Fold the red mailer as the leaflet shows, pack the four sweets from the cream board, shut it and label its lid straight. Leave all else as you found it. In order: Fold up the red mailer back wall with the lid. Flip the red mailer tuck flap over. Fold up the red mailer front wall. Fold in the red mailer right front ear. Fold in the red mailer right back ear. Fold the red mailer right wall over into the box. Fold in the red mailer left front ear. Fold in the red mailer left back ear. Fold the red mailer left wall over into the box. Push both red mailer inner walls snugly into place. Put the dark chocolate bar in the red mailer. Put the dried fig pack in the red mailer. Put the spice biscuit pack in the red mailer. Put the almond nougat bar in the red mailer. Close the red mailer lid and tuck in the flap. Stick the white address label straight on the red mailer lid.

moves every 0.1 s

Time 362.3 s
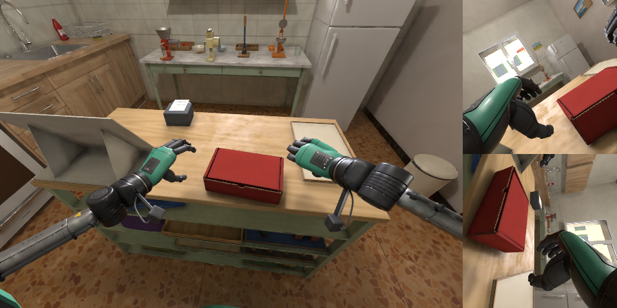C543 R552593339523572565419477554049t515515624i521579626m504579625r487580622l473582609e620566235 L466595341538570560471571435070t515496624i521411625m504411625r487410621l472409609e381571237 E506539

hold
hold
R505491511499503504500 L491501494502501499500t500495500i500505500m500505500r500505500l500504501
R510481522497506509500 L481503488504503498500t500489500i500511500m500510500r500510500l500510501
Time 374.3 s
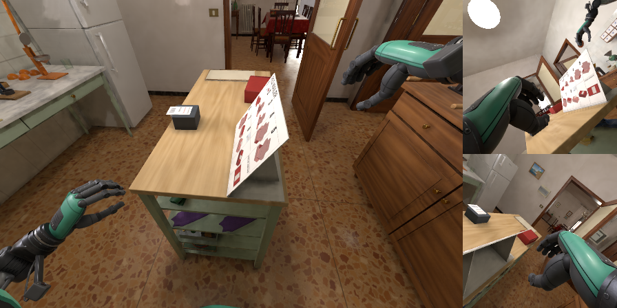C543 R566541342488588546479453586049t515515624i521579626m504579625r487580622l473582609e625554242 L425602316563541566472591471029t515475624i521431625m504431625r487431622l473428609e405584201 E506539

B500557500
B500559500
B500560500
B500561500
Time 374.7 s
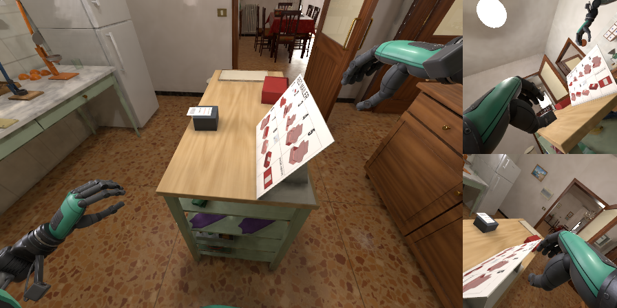C543 R566541342488588546479453586049t515514624i521579626m504579625r487580622l473582609e626554242 L425602316563541566472591471029t515475624i521431625m504431625r487431622l473428609e405584201 E506539

B500562500
B500562501
B500561501
B500560500
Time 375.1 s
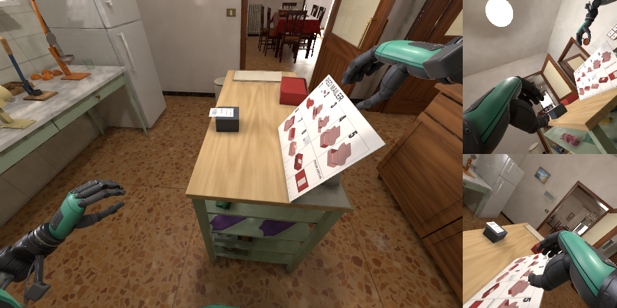C543 R566541342489588546479453586049t515515624i521579626m504579625r487580622l473582609e626554242 L425602316563541566472591471029t515475624i521431625m504431625r487431622l473428609e405584201 E506539

B500558500
B500556500
B500553500
B500550500
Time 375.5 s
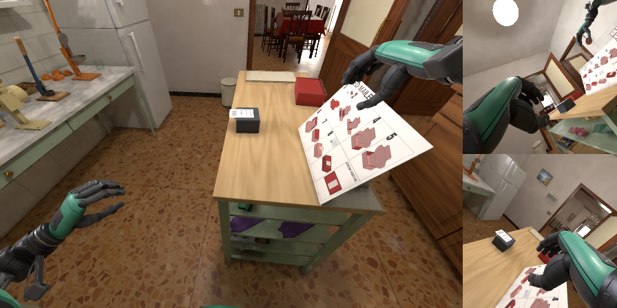C543 R566541342489588546479453586049t515514624i521579626m504579625r487580622l473582609e626554242 L425602316564541566472591471029t515475624i521431625m504431625r487431622l473428609e405584201 E506539

B500546501
B500543501
B500538500
B500533500
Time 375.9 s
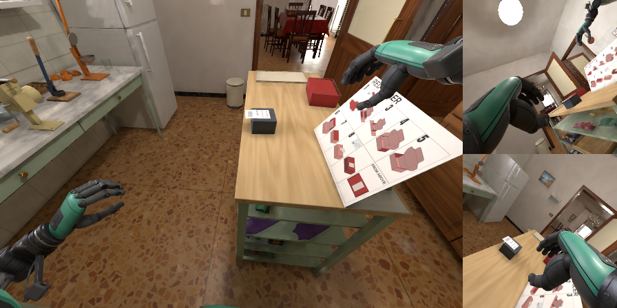C543 R566541342489588546479453586049t515515624i521579626m504579625r487580622l473582609e625554242 L425602316564541566472591471029t515475624i521431625m504431625r487431622l473428609e404584201 E506539

B500528500
B500523500
B500517500
B500512500
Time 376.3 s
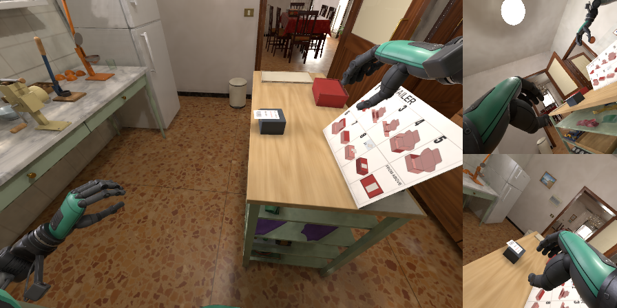C543 R566541342489588546479453586049t515515624i521579626m504579625r487580622l473582609e624554242 L425602316564541566472591471029t515475624i521431625m504431625r487431622l473428609e403584201 E506539

B500506500
B500503498
B501506492
B502511484
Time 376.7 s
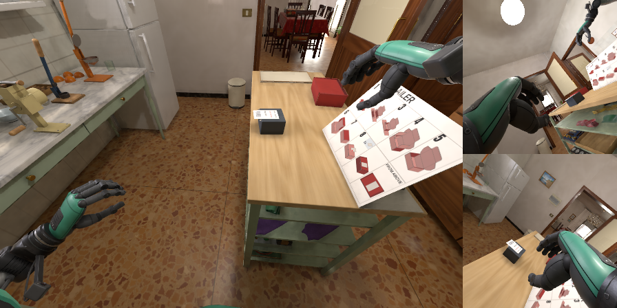C543 R566541342488588546479453586049t515515624i521579626m504579625r487580622l473582609e622554243 L424601316563541566471591471029t515475624i521431625m504431625r487431622l473428609e401584201 E506539

B503517476
B504523468
B505529460
B506533452
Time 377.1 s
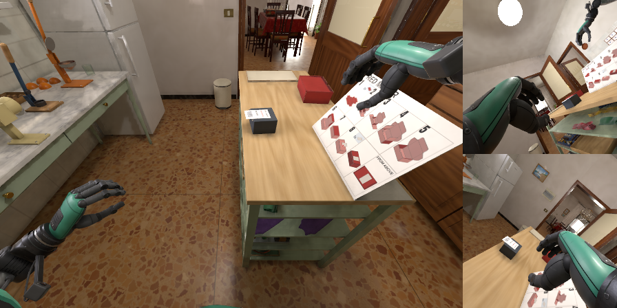C543 R566541342488588546479453586049t515515624i521579626m504579625r487580622l473582609e624554244 L425602316563541566472591471029t515475624i521431625m504431625r487431622l473428609e404584199 E506539

B507538445
B508542439
B509546434
B510550429
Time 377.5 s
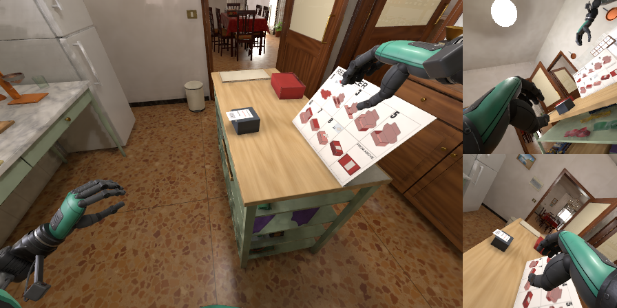C543 R566541342488588546479453586049t515514624i521579626m504579625r487580622l473582609e624554245 L425602316563541566472591471029t515475624i521431625m504431625r487431622l473428609e405584198 E506539

B511553425
B511555421
B512557419
B512559417
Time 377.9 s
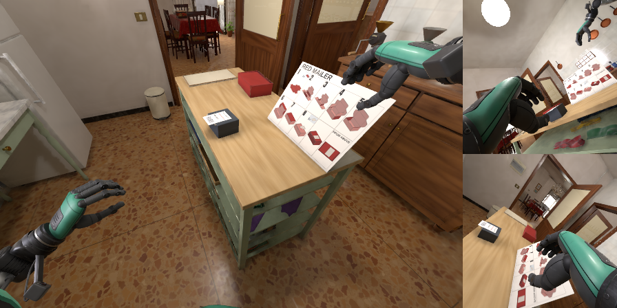C543 R566541342488588546479453586049t515514624i521579626m504579625r487580622l473582609e623554243 L425602316563541566472591471029t515475624i521431625m504431625r487431622l473428609e402584201 E506539

B513559416
B513559415
B512559416
B512558418
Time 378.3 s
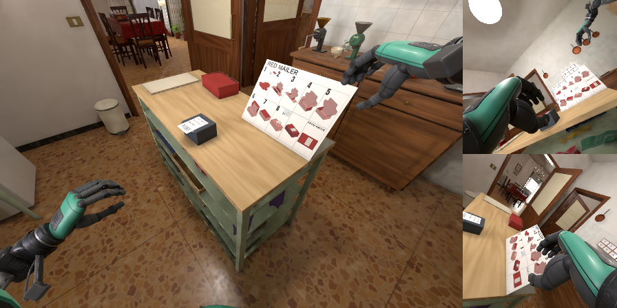C543 R566541342488588546479453586049t515515624i521579626m504579625r487580622l473582609e625554245 L425602316564541566472591471029t515475624i521431625m504431625r487431622l473428609e406584198 E506539

B512556420
B511554423
B510551427
B510548432
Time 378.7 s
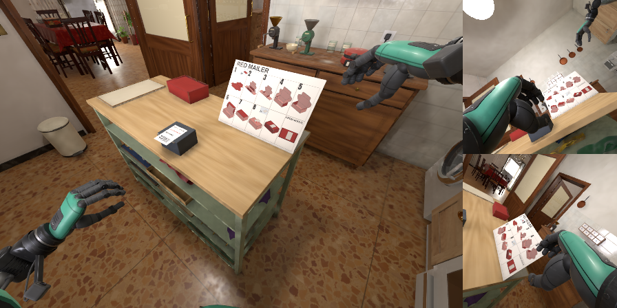C543 R566541342489588546479453586049t515514624i521579626m504579625r487580622l473582609e625554245 L425602316564541566472591471029t515475624i521431625m504431625r487431622l473428609e405584198 E506539

B509544437
B507540443
B506535450
B505530457
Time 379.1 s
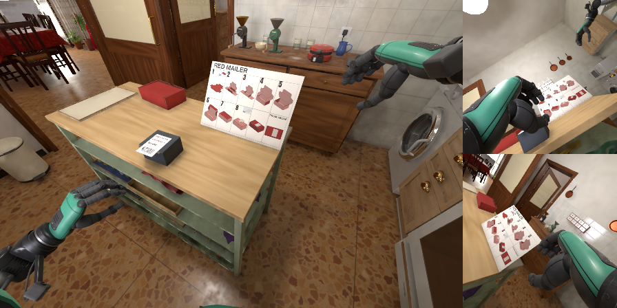C543 R566541342489588546479453586049t515514624i521579626m504579625r487580622l473582609e624554244 L425602316564541566472591471029t515475624i521431625m504431625r487431622l473428609e404584199 E506539

B504525465
B503520472
B502514480
B501508489
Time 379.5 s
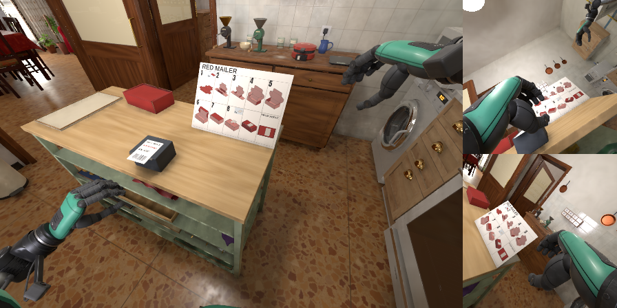C543 R566541342489588545479453586049t515514624i521579626m504579625r487580622l473582609e624554242 L425602316564541566472591471029t515475624i521431625m504431625r487431622l473428609e403584200 E506539

hold
hold
hold
hold
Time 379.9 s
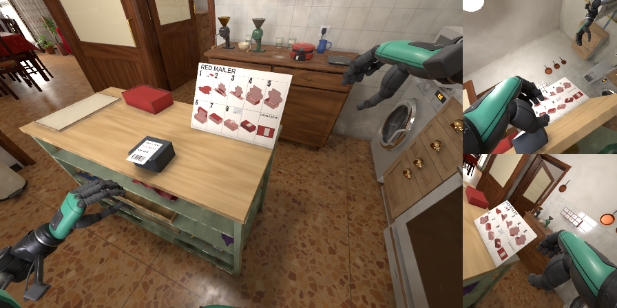C543 R566541342488588546479453586049t515514624i521579626m504579625r487580622l473582609e622554242 L425602316563541566472591471029t515475624i521431625m504431625r487431622l473428609e402584201 E506539

hold
Lt500501501i500499501
Lt500507502i500491502m500496501r501503499
Lt500519502i501479502m501485502r501517489l502510497
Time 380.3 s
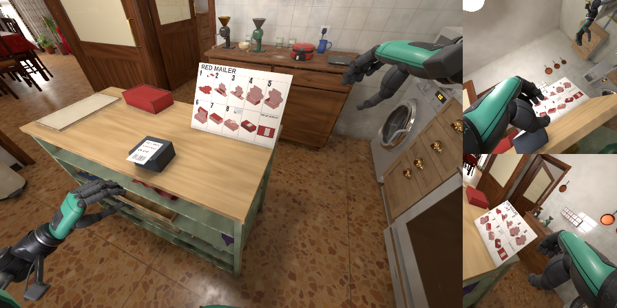C543 R566541342489588546479453586049t515514624i521579626m504579625r487580622l473582609e623554242 L425602316563541566472591471033t515477625i521428626m504430626r487431621l473428609e402584201 E506539

Lt500529499i502474500m501473501r502528470l505526485
Lt500529497i502477498m502470499r502524453l507532463
Li502484497m502478498r502511463l504520460
Lr501501477l501506471
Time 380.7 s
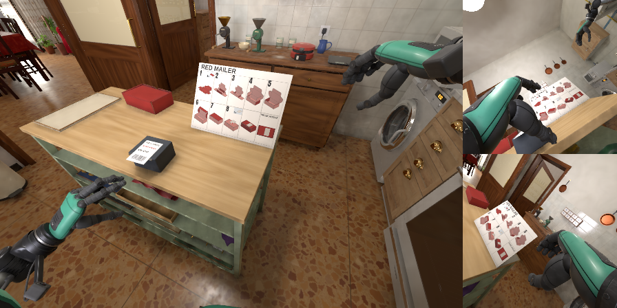C543 R566541342489588546479453586049t515515624i521579626m504579625r487580622l473582609e623554242 L425602316563541566472591471096t515511623i524396625m506395626r490461572l479462569e402584201 E506539

Lr500499492l500499487
Lr500499496
Ll500499497 E506499
Lr500500499l500500498 E527495
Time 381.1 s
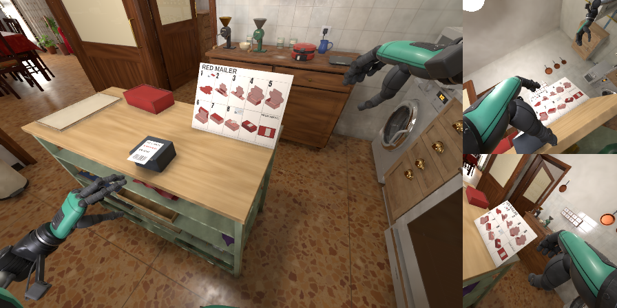C543 R568541341489588546480453586049t515514624i521579626m504579625r487580622l473582609e623554241 L426602317564541565471591471096t515512623i524395624m507393625r490460567l479461560e402584202 E507538

E559489
E590483
E607480
E604481
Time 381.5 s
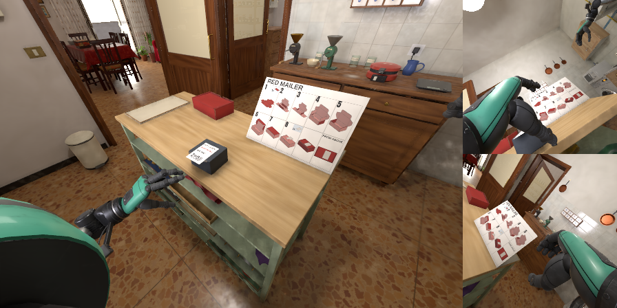C539 R603543309506588547512453588049t515515624i521579626m504579625r487580622l473582609e619556196 L462603336583541538463591483096t515512623i524395624m507393625r490460566l479461560e399585238 E528535

E582485
hold
hold
hold
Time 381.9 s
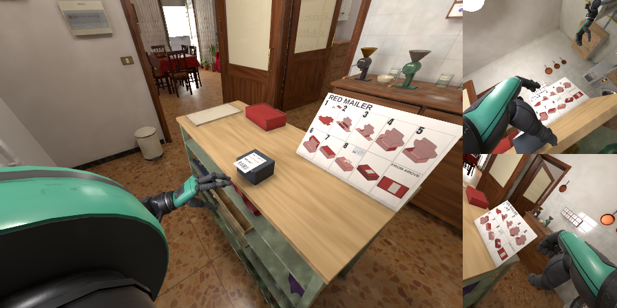C536 R618544284516588544530453583049t515514624i521579626m504579625r487580622l473582609e609557170 L486605342589541519460591492096t515512623i524395624m507393625r490460566l479461560e403586260 E540532

hold
hold
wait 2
L500499511499499499500t500496501i500504501m500505500
L501499523498497498500t500490501i500510501m500510500
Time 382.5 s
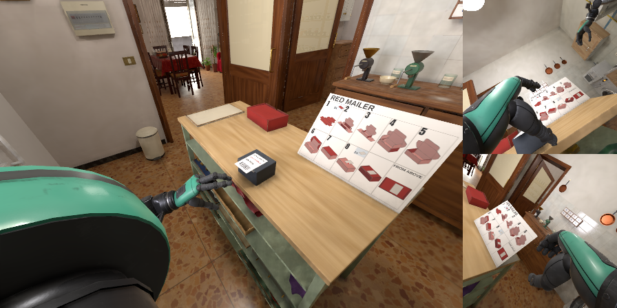C535 R618544283516588544531453583049t515514624i521579626m504579625r487580622l473582609e609557170 L487604344590540519461591491096t515511623i524396625m507395625r490460566l479461560e404587262 E541532

L501499534497496498500t500489501i500513501m500512500
L501499541496495497500t500487500i500511500m500512500
L501499543496494497500t500488500i500510500m500512500
L502499542496494497500t500488500i500510500m500512500
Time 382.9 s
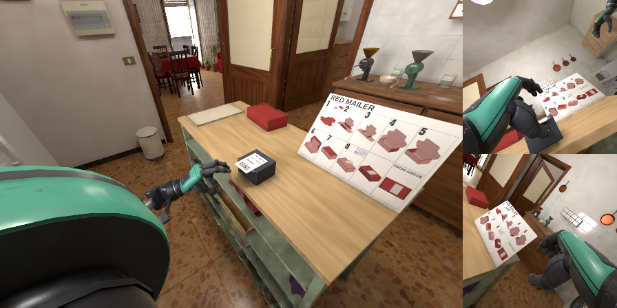C536 R618544283516588544531453583049t515514624i521579626m504579625r487580622l473582609e609557169 L487604360590538522465592484069t515495624i524411626m507410625r490460566l479461560e408590272 E541532

L502499538497495497500t500487500i500511500m500512500
L501498531497495498500t500488500i500511500m500512500
L501499518t500490500i500512500m500512500
Lt500492500i500506500m500505500
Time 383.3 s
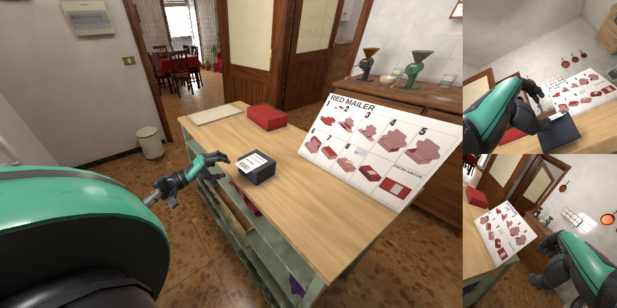C536 R618544283516588544531453583049t515515624i521579626m504579625r487580622l473582609e609557169 L488604373590536526469593478040t515481624i524426626m507426626r490460566l479461560e412592281 E541532

Lt500498500i500505500m500505500
Lt500497500
Lt500498499i500504499m500503499
Lt501490498i499506498m500505498r500499498l500500498
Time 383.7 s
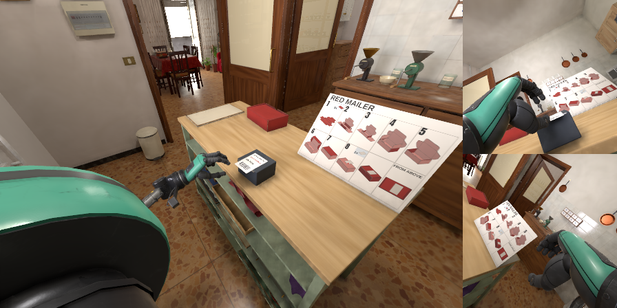C535 R618544283516588544531453583049t515514624i521579626m504579625r487580622l473582609e609557170 L488604373589536527469593478030t515476624i524431626m507431625r490460566l479461560e412592281 E541532

L503503503t500499500i499500500m499500500r500499500l501500500
L509508507i500498501m500498501r500500501l500500501
L515511510l500500501
L517512512m500499500
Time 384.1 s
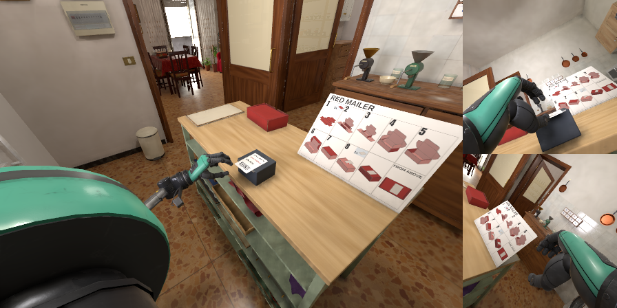C535 R618544283516588544531453583049t515514624i521579626m504579625r487580622l473582609e609557170 L492607376590536526469593478029t515475624i524431626m506431625r490460566l479461560e415593284 E541532

L517513512
L516512512
L515510511
L513507509
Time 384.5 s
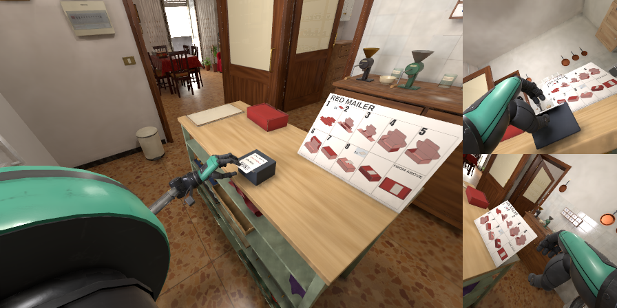C536 R618544283516588544531453583049t515514624i521579626m504579625r487580622l473582609e609557169 L499612381590536526470593478029t515475624i524431626m506431625r490460566l479461560e422595290 E541532

L511504507
L509503507
L507502506
hold
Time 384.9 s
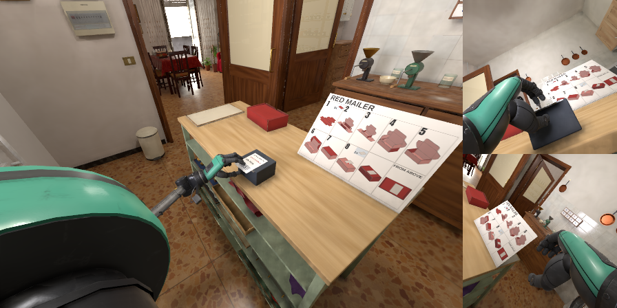C536 R618544283516588544531453583049t515514624i521579626m504579625r487580622l473582609e609557169 L503613384590536526469593478029t515475624i524431626m506431625r490460566l479461560e426596294 E541532

hold
hold
hold
L500500500t500495500i500506500m500505500
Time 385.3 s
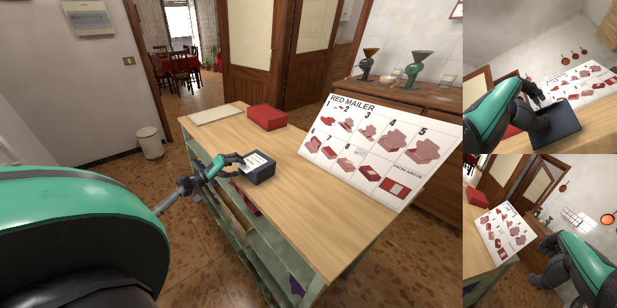C536 R618544283516588544531453583049t515514624i521579626m504579625r487580622l473582609e609557169 L503613384589536527469593478029t515475624i524431626m506431625r490460566l479461560e426596294 E541532

hold
Li500507499m500505500
Lt500496500i500507499m500505500
Li500506500m500505500
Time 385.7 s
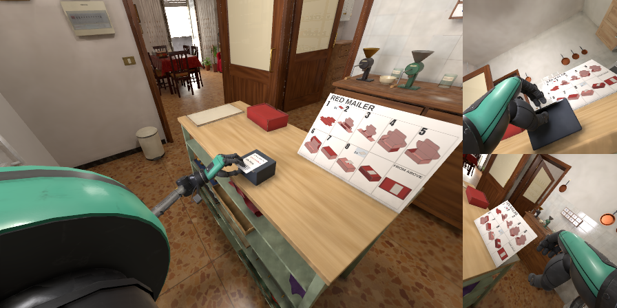C536 R618544283516588544531453583049t515514624i521579626m504579625r487580622l473582609e609557169 L503613384589536527469593478015t515469624i524441625m506438625r490460566l479461560e426596294 E541532

Lt500496500m500505500
Lt500496500i500505500m500505500
Lt500496500i500506500m500505500
Lt500496500i500506500m500505500
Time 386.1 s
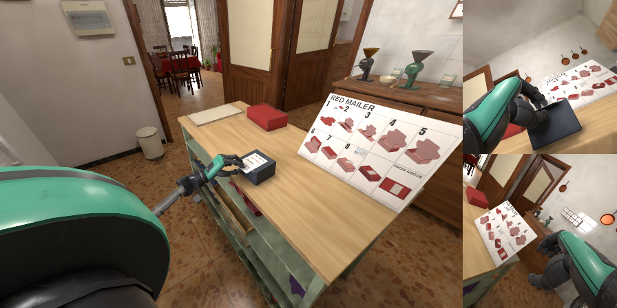C536 R618544283516588544531453583049t515515624i521579626m504579625r487580622l473582609e609557169 L503613384589536527469593478006t515465624i524445626m506443625r490460566l479461560e426596294 E541532

Lt500496500i500502500m500503500
Lt500496500i500500499m500499500
Lt500496500
Lt500495500
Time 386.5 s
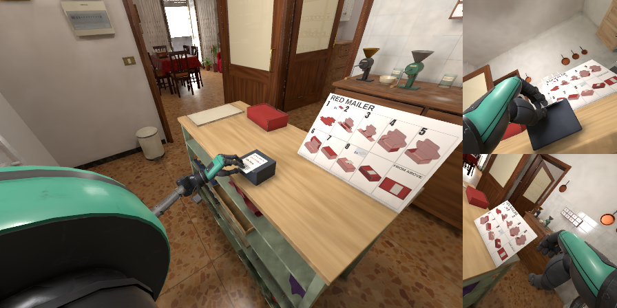C536 R618544283516588544531453583049t515514624i521579626m504579625r487580622l473582609e609557169 L503613384589536527469593478001t515460625i524446626m506443626r490460566l479461560e426596294 E541532

Lt500497499i499503499m500503499r500500499
Lt500493497i498507498m500506497r500500498l500500498
Lt501488495i498509497m500509496r500500497l501500497
Li498508497r500500497
Lt501488495r500500497l501499497
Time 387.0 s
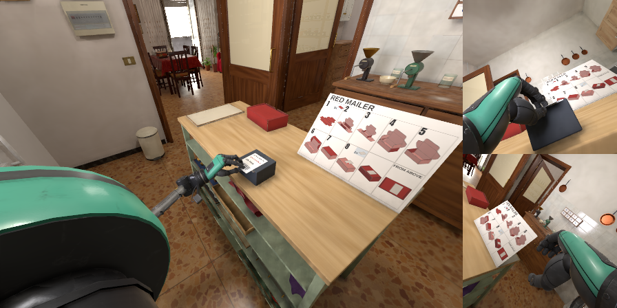C536 R618544283516588544531453583049t515514624i521579626m504579625r487580622l473582609e609557170 L503613384589536527469593478000t515459624i524448625m507445625r490460563l479461557e426596294 E541532

L499500499r500500497
L495499496500500500500r500500497l500500498
L490497493r500500497l500500498
L485494489
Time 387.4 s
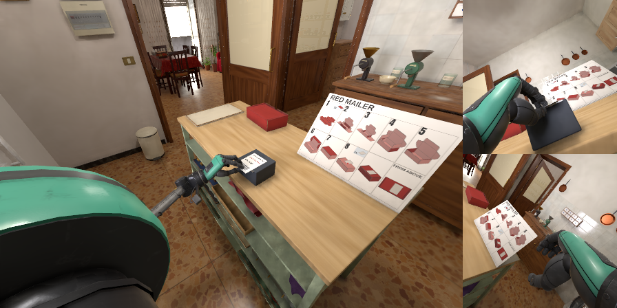C536 R618544283516588544531453583049t515515624i521579626m504579625r487580622l473582609e608557169 L501613383589536527470593478000t515458623i524448625m507446625r490460560l479460554e424596292 E541532

L483492488t502489496r500499497l500499498
L484493489e489499487
L485493490
L486493489t503489496m499505498r499499499l500499499
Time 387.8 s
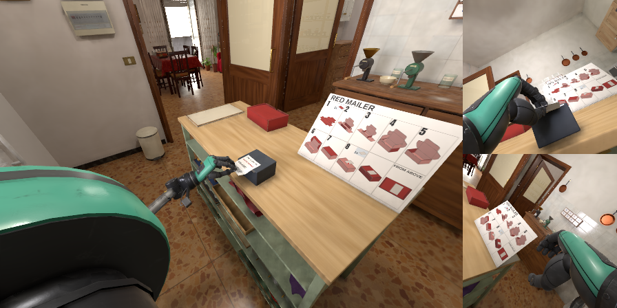C536 R618544283516588544531453583049t515514624i521579626m504579625r487580622l473582609e609557170 L495610378589536527469593478000t515458623i524448625m507446625r490459557l479459552e419595287 E541532

L486493489
L485493489
L485493488r500499499
L484493488
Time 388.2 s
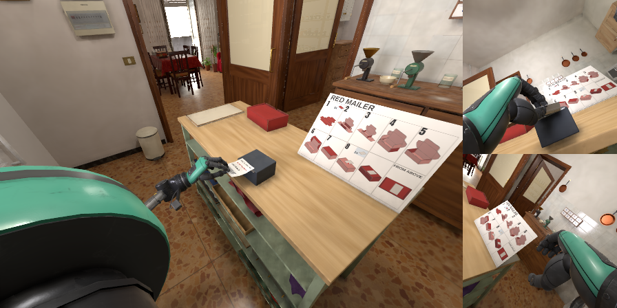C536 R618544283516588544531453583049t515514624i521579626m504579625r487580622l473582609e609557169 L488607373589536527469593478000t515458623i524448625m506446625r490458557l478458551e413593281 E541532

L486492486500501499500
L492491479501505500500
L498491471502509500500
L504492467503511500500
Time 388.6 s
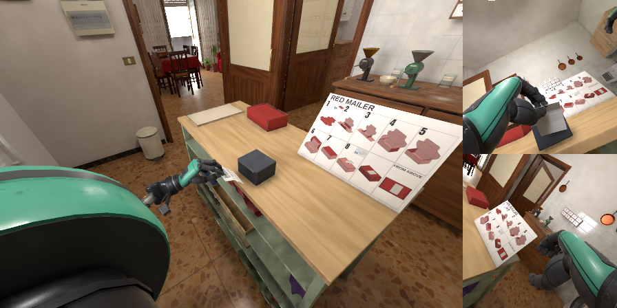C536 R618544283516588544531453583049t515514624i521579626m504579625r487580622l473582609e609557169 L484604366590536523468593480000t515458623i524448625m506446625r490458556l478458551e408590276 E541532

L508493465504513501500
L509493464504514501500
L510493464503514501500
L510493464503514501500
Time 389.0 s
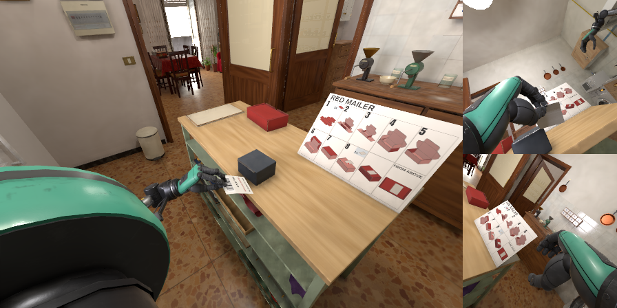C536 R618544283516588544531453583049t515514624i521579626m504579625r487580622l473582609e609557169 L488601348593536506464593493000t515458623i524448625m506446625r490458556l478458551e404586273 E541532

L510493465503513501500
L508493469503512500500
L507494476502510500500
L504497487
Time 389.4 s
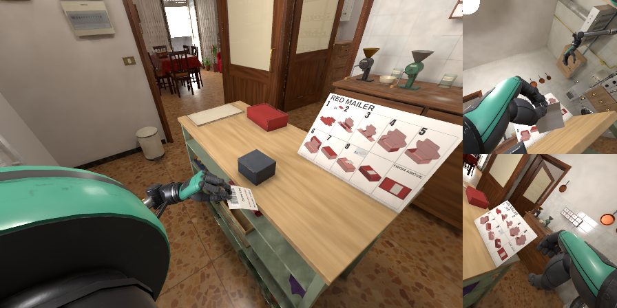C536 R618544283516588544531453583049t515514624i521579626m504579625r487580622l473582609e609557170 L492598335592537492463593503000t516458623i524448625m506446625r490458556l478458551e401583272 E541532

hold
hold
hold
L499500492500506500500
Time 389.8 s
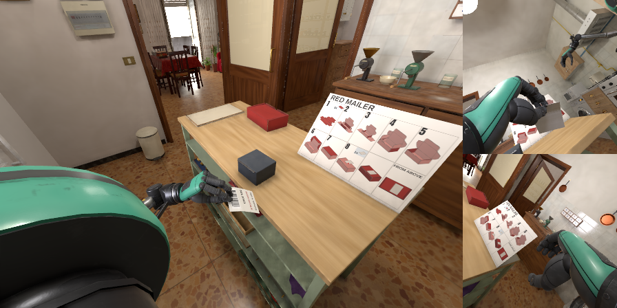C536 R618544283516588544531453583049t515515624i521579626m504579625r487580622l473582609e609557169 L492598333592537491463593503000t516458623i524448625m506446625r490458556l478458551e401583271 E541532

L498500483501511500500e499498505
L498500481501512500500
L498499483500511500500
L499499490
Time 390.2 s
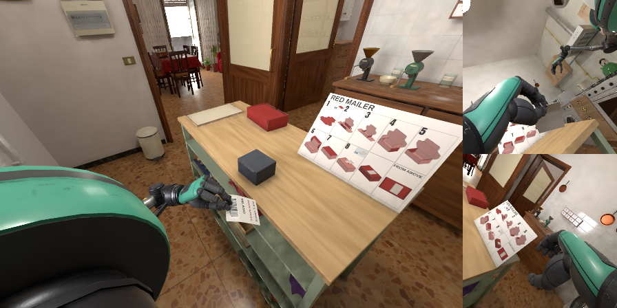C536 R618544283516588544531453583049t515515624i521579626m504579625r487580622l473582609e609557169 L491598326590537477464593510000t516458623i524448625m506446625r490458556l478458551e400582273 E541532

hold
hold
L500500500
hold
B500497503
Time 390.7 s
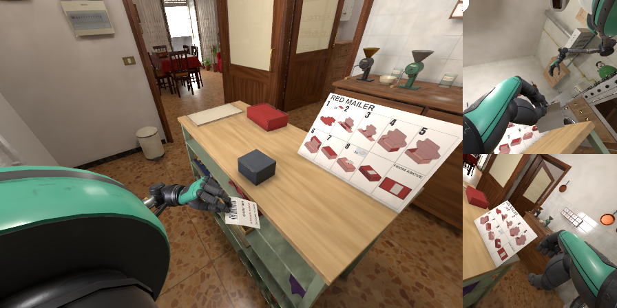C536 R618544283516588544531453583049t515515624i521579626m504579625r487580622l473582609e609557169 L491598325589537475464593510000t516458623i524448625m506446625r490458556l478458551e400582274 E541532

B499492510
B498487519
B498482526
B498476533
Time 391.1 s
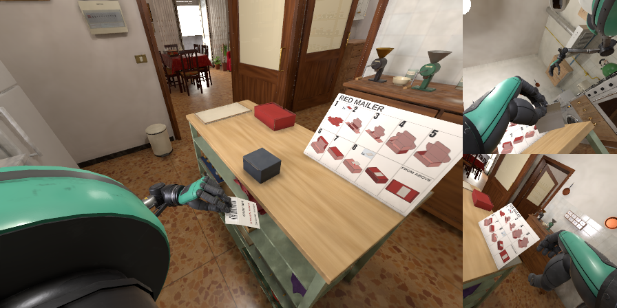C536 R618544283516588544531453583049t515514624i521579626m504579625r487580622l473582609e608557169 L491598325589537475464593510000t516458623i524448625m506446625r490458556l478458551e400582276 E541532

B498470541
B497466548
B497462554
B497457559
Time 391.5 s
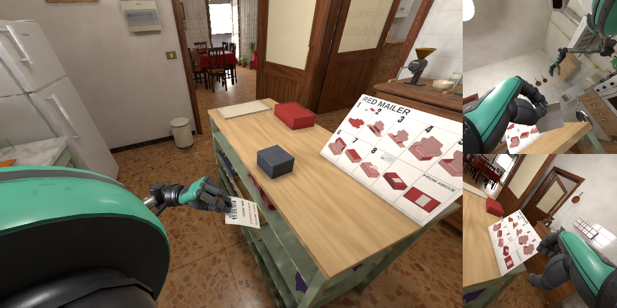C536 R618544283516588544531453583049t515514624i521579626m504579625r487580622l473582609e606557169 L491598325589537475464593510000t516458623i524448625m506446625r490458556l478458551e400582277 E541532

B497453564
B497450569
B498447573
B497445576
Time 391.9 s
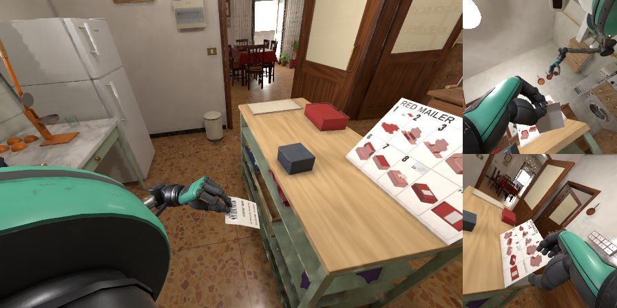C535 R618544283516588544531453583049t515515624i521579626m504579625r487580622l473582609e606557169 L491598325589537475464593510000t516458623i524448625m506446625r490458556l478458551e400582279 E541532

B497444579
B497442581
B498441582
B497441582
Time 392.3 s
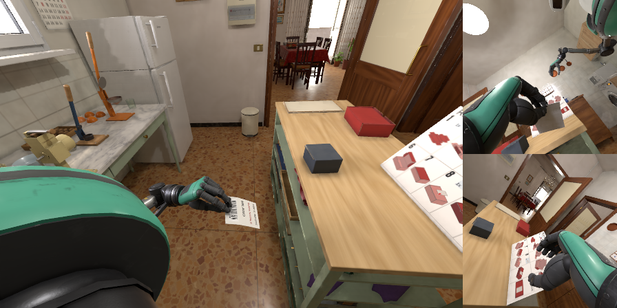C535 R618543283516588544531453583049t515515624i521579626m504579625r487580622l473582609e605557169 L491597325589537475464593510000t516458623i524448625m506446625r490458556l478458551e400582279 E541532

B497442581
B497443579
B498444577
B497446575
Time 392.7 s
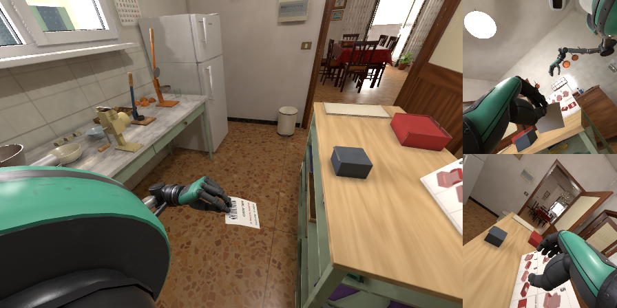C535 R618544283516588544531453583049t515514624i521579626m504579625r487580622l473582609e609557170 L491597325589537475464593510000t516458623i524448625m506446625r490458556l478458551e400582274 E541532

B497449572
B497452567
B497455562
B497459556
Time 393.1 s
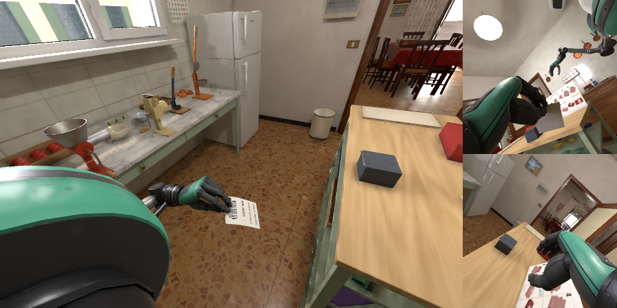C535 R618544283516588544531453583049t515515624i521579626m504579625r487580622l473582609e606557169 L491597325589537475464593510000t516458623i524448625m506446625r490458556l478458551e400582278 E541532

B497464550
B498468544
B498473538
Lt501490497 B498479530
